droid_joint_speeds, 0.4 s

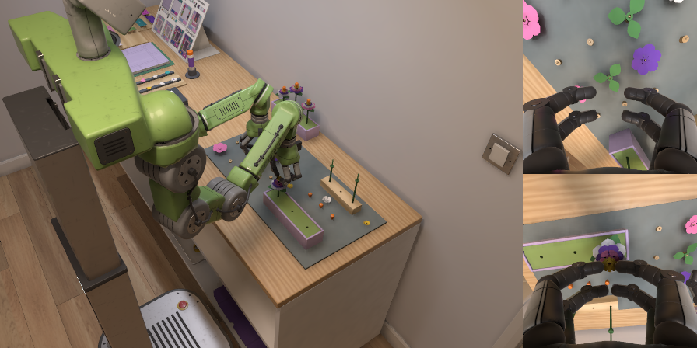R joints -18 1 48 69 106 164 42, 502 -64 137, 0 0 -100, 14 99 0, 13, tips 18 -15 130, 18 15 130, -18 9 129, -18 -10 129. L joints -8 -2 61 44 133 130 -70, 539 130 88, 0 0 -100, 85 -52 0, 34, tips 18 25 130, 18 -25 130, -18 -25 130, -18 25 131. Torso joints 763. Base. Camera -178 -898 1180, 42 59 -69, 82 -57 0

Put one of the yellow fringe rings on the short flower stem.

[0.00, 0.01, -0.06, 0.04, 0.02, -0.03, 0.03, 1.00, 0.000, 0.000, 0.000, 0.000, 0.000, 0.000, 0.000, 0.000, 0.000, 0.000, 0.000, 0.000, 0.00, 0.00, 0.00, 0.00, 0.00, 0.00, 0.00, 0.73, 0.000, 0.000, 0.000, 0.000, 0.000, 0.000, 0.000, 0.000, 0.000, 0.000, 0.000, 0.000, 0.000, 0.000, 0.000, 0.000]
